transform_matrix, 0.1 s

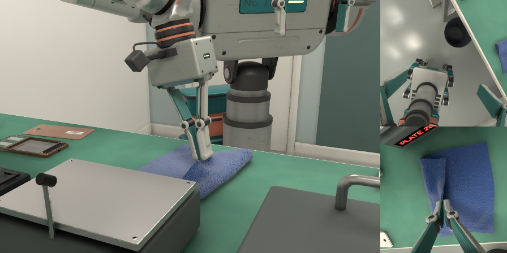R 548 -380 49, 20 15 -97, -78 -57 -25, 2. L 413 -72 215, 0 0 -100, 0 -100 0, 144. Camera 1104 -610 292, -89 34 -32, 36 93 -1
right matrix: 0.595 -0.778 0.201 0.548 -0.804 -0.575 0.153 -0.380 -0.003 -0.252 -0.968 0.049; gripper: 0.002
left matrix: 1.000 0.001 0.001 0.413 0.001 -1.000 0.000 -0.072 0.001 0.000 -1.000 0.215; gripper: 0.144

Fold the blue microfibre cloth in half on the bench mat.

right matrix: 0.595 -0.776 0.211 0.543 -0.804 -0.573 0.161 -0.383 -0.004 -0.266 -0.964 0.049
left matrix: 1.000 0.001 0.000 0.413 0.001 -1.000 0.000 -0.071 0.000 0.000 -1.000 0.214
